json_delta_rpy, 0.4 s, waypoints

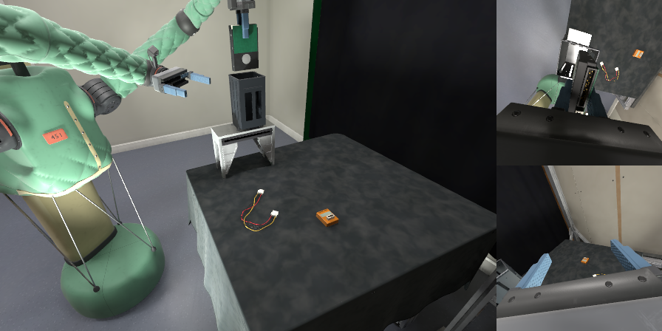R 692 121 1157, 98 -9 -15, -10 -99 -8, 110. L 752 374 1280, 1 1 -100, 73 -68 0, 26. Camera 1125 -499 1325, -34 78 -53, 93 37 -5

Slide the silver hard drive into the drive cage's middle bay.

{"right": {"position": {"x": 0.5, "y": -0.6, "z": 0.0}, "rotation": {"roll": 0.0, "pitch": 0.1, "yaw": -0.1}}, "left": {"position": {"x": -0.5, "y": 8.1, "z": -7.8}, "rotation": {"roll": -0.3, "pitch": 0.0, "yaw": -1.7}, "grip": 0.00}}
